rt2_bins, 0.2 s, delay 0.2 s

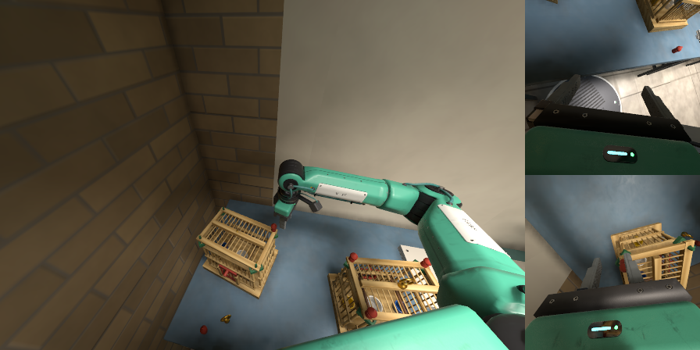R 490 -161 283, -2 -1 -100, -77 64 1, 40. L 114 16 88, 30 -67 -69, -70 -64 32, 110. Base. Head -10 40. Camera 137 -14 811, 75 -13 -65, -17 -98 0

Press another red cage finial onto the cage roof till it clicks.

0 118 89 106 122 136 120 153 128 128 128 128 128 128 0 128 128 128 128 128
